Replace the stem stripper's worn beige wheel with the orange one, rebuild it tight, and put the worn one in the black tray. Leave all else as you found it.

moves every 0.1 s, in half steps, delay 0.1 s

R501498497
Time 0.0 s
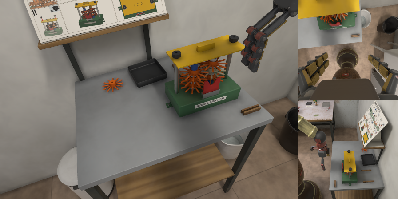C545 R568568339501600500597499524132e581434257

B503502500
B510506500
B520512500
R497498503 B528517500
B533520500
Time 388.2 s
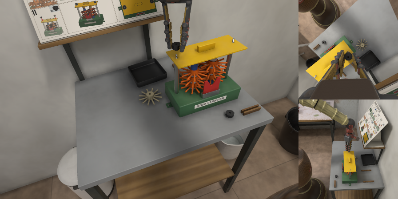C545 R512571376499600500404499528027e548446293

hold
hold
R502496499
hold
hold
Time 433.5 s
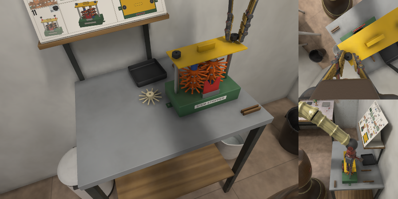C545 R561576392499600500402499519026e567449303

R501500497
R501502497502508499500
R501504497500550500500
R501500497500594500500
R501498497500620500500
R501498497500624500500
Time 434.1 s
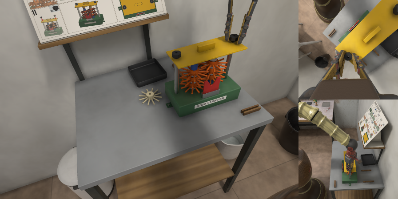C545 R561577392499600501413499550026e567449303

R501498497500624500500
R502498499500624500500
R502498499500624500500
R502500499500626500500
R502500499500626500500
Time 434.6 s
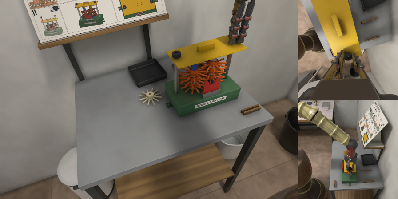C545 R562577392500600501506499600026e567449303

R502500499501624502500
R502500499501624502500
R502498499500624500500
R500498500500626500500
R500498500501626502500
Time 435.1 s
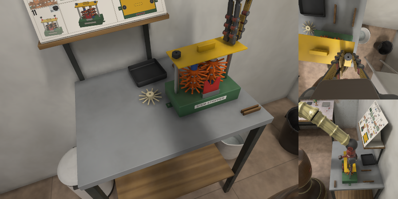C545 R563577391501600500592499539026e567449303

R500498500501624502500
R501500497501624502500
R501498497501624502500
R501498497500626500500
R501498497500626500500
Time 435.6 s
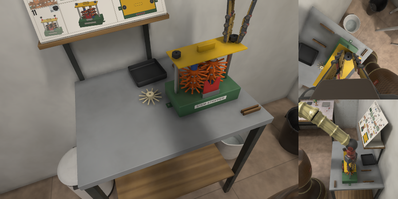C545 R562577390500600499576499435026e567449303

R501500497501624502500
R501500497502624499500
R501500497500624500500
R501500497500624500500
R501500497500626500500
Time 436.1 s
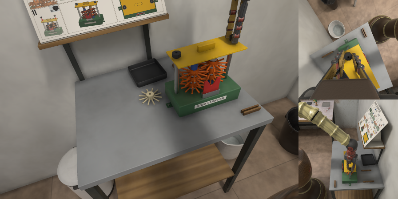C545 R561577390499600499475499403026e567449303

R501500497500626500500
R501500497500616500500
R500500496500574500500
R500500496500530500500
hold
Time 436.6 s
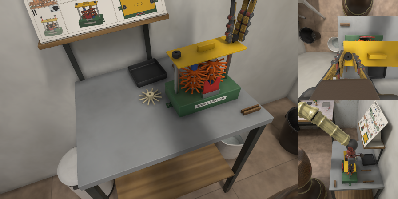C545 R561577391499600500406499467026e567449303

hold
R499500496500500500514
R499500496500500500512
hold
hold
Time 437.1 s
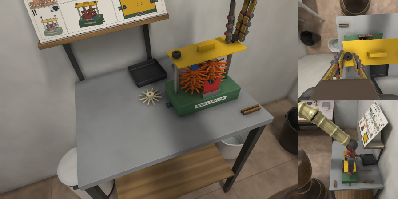C545 R561578391499600500405499470030e567449303

R501496497
hold
R501496497500492500500
R499496498500452500500
R499496498502410499500
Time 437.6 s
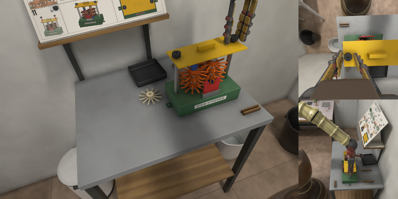C545 R561578391499600500406499465039e567449303

R501496497502386499500
R501496497500382500500
R502496499500382500500
R500498500500382500500
R499498498500380500500
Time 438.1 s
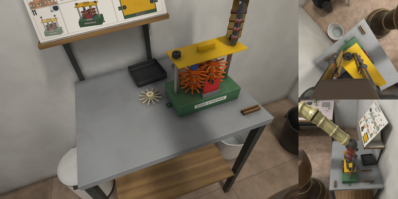C545 R561577390500600500479500402039e567449303

R499496498500380500500
R501494497500382500500
R501496497500382500500
R501498497500382500500
R501498497500382500500
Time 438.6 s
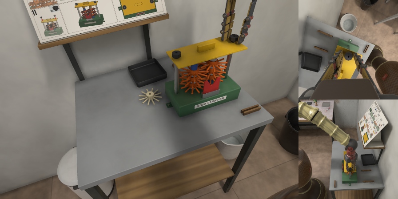C545 R562577390500600500576500434039e567449303

R501496497500382500500
R501496497502382499500
R501496497502382499500
R501496497500382500500
R501496497500380500500
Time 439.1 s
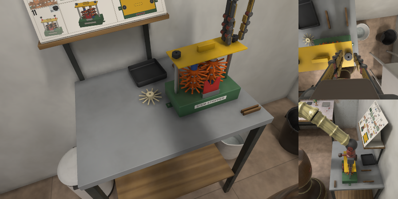C545 R562577391500600500594500533039e567449303

R502496499500380500500
R501496497502382499500
R499496498502382499500
R499498498502382499500
R499498498500382500500
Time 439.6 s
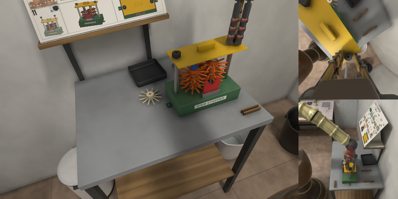C545 R562577392500600501517499599039e567449303

R501498497500382500500
R501496497500382500500
R501496497502382499500
R499496498502388499479
R499496498500428500500
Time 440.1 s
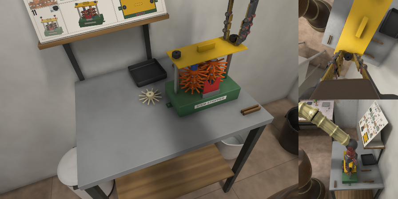C545 R561577392499600501423499564039e567449303

R501496497500472500500
hold
hold
hold
hold
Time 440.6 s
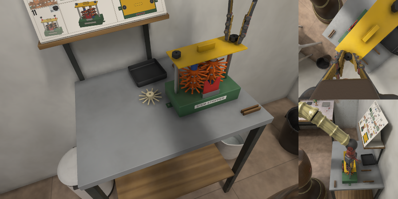C545 R561577392499600501411499545027e567449303

hold
hold
hold
R499496498500508500500
R499496498500546500500
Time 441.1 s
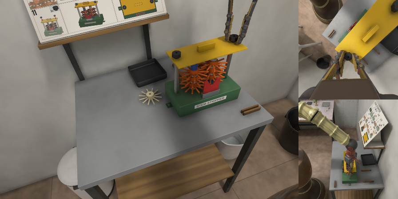C545 R561577392499600501411499546027e567449303

R499496498500590500500
R499496498500614500500
R499496498500618500500
R499496498500618500500
R499496498501618502500
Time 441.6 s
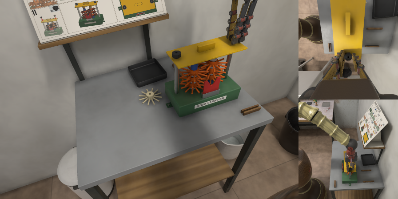C545 R562577392500600501475499597026e567449303

R499496498501618502500
R499496498500620500500
R499496498501620502500
R499496498501618502500
R499496498501618502500
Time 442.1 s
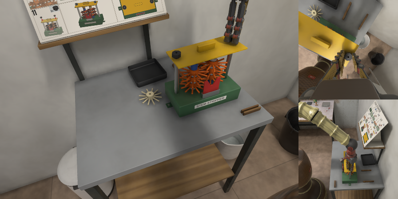C545 R563577391501600501572499569026e566449303

R499496498501618502500
R499496498501620502500
R499496498501620502500
R499496498501618502500
R499496498501618502500
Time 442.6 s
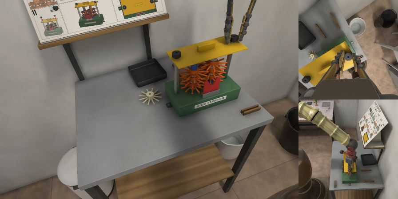C545 R563577391501600499596499471026e567450303

R499496498501618502500
R499498498501620502500
R499498498500620500500
R499498498502618499500
R499498498502618499500
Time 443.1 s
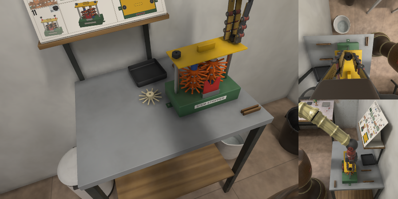C545 R562577390500600499522499402026e567450303

R499498498500618500500
R499498498502618499500
R499498498502618499500
R499496498500620500500
R499496498500612500514
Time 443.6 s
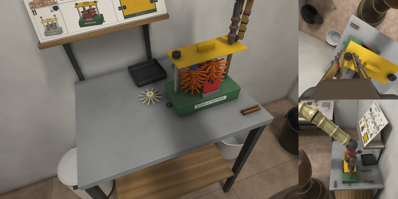C545 R561577391499600500426499432026e567450303

R499496498502572499512
R499496498502528499500
hold
R499496498
hold
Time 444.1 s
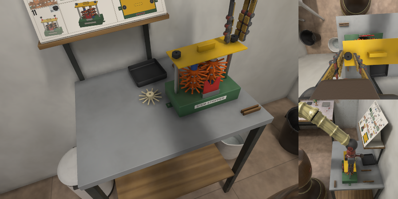C545 R561577391499600501405499469038e567450303

hold
hold
R501496497500454500500
R501496497500406500500
R501496497500382500500
R500498496500382500500
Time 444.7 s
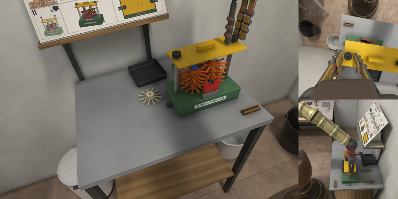C545 R561577391499600500419500441039e567449303

R500498496500382500500
R501498497500382500500
R502496499500382500500
R501498497500382500500
R499498498500380500500
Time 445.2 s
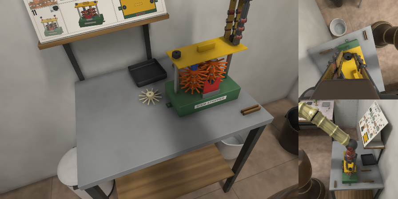C545 R562577390500600500511500401039e567450303

R499496498500380500500
R501496497502382499500
R501496497502382499500
R501498497500382500500
R499496498500382500500
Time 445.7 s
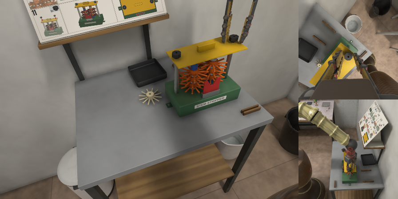C545 R562577390500600500592500461039e567449303

R502496499500382500500
R502496499500382500500
R501496497500382500500
R501498497502382499500
R501496497502380499500
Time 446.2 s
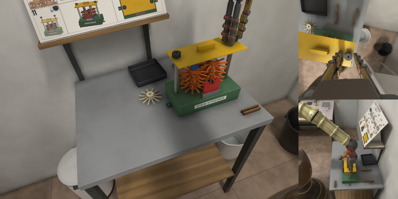C545 R562577391500600500579500561039e567450303

R501496497502380499500
R499496498500382500500
R499498498500382500500
R499498498500382500500
R501498497502382499500
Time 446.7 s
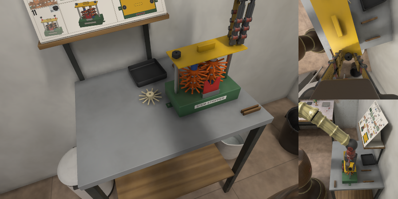C545 R562577392500600501485499599039e567450303

R501496497502382499500
R501496497500390500479
R499496498500428500500
hold
hold
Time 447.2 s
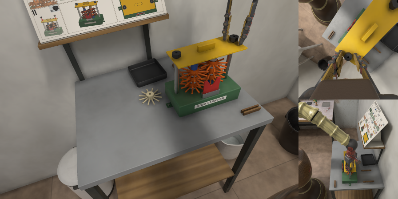C545 R561577391499600500412499547039e567450303

R501496497500500500500
hold
R499496498
hold
hold
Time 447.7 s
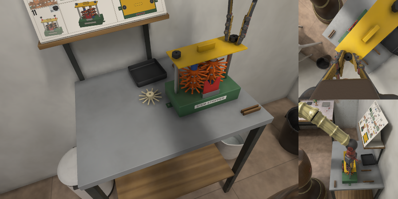C545 R561577391499600501411499545027e567450303

hold
R499496498500508500500
R499496498500548500500
R499496498500590500500
R499496498500614500500
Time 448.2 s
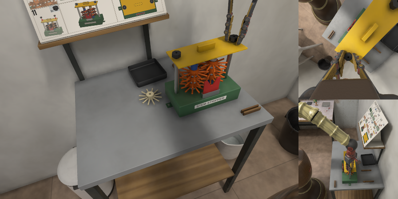C545 R561577392500600501417499556027e567450303

R499496498500618500500
R499496498500618500500
R499496498500618500500
R501496497500618500500
R501496497501618502500
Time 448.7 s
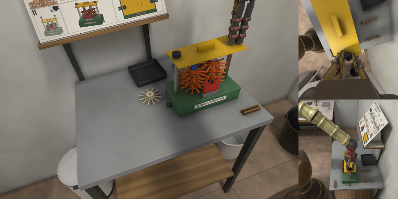C545 R562578392500600501506499600026e567450303

R501496497501618502500
R501496497501620502500
R499496498501620502500
R499496498501618502500
R499496496501618502500
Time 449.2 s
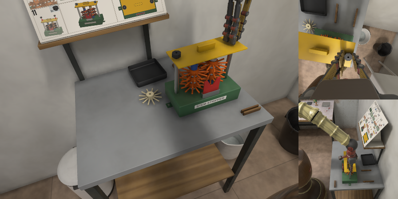C545 R563578391501600500590499543026e567450303

R499496496500618500500
R500498496500620500500
R500498496501620502500
R499498496501618502500
R499498496500618500500
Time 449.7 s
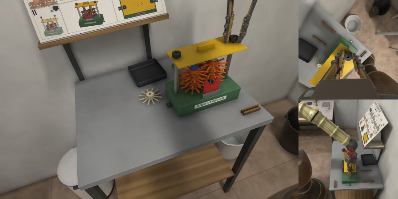C545 R562578390500600499582499443026e567450303

R499498496500618500500
R499498496501618502500
R499498496501618502500
R499498496500620500500
R499498496500620500500
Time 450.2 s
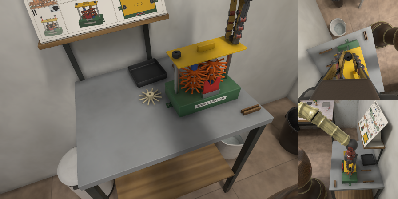C545 R562578390500600499491499400026e567450303

R499498496500618500500
R499498498500618500500
R499496498500612500515
R499496498500572500512
R499496498500528500500
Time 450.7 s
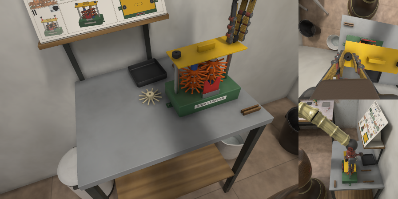C545 R561578391499600500409499458026e567450303

hold
hold
hold
hold
R501498497
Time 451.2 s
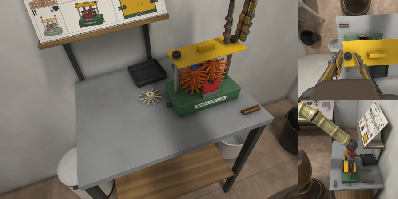C545 R561578391499600500405499469039e567450303

hold
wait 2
R501496497502454499500
R499496498502406499500
R499496498500384500500
R501498497500382500500
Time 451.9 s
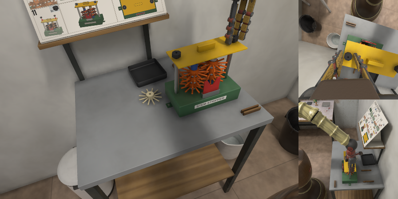C545 R561578391500600500426500433039e567450303

R501498497500382500500
R500496496500382500500
R501496497500382500500
R501496497500380500500
R499496498500380500500
